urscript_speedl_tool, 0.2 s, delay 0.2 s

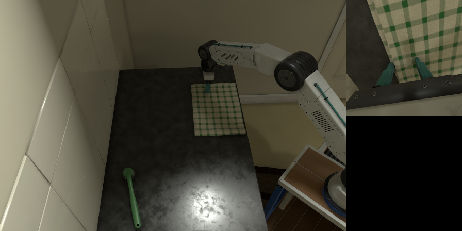R 139 1079 1070, 0 100 -2, 1 -2 -100, 56. Camera 1096, -2 77 63, 100 3 0

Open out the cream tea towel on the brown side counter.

speedl(in_tool([-0.003, -0.005, 0.001, 0.00, 0.00, 0.00]), a=5)
rq_move(125)
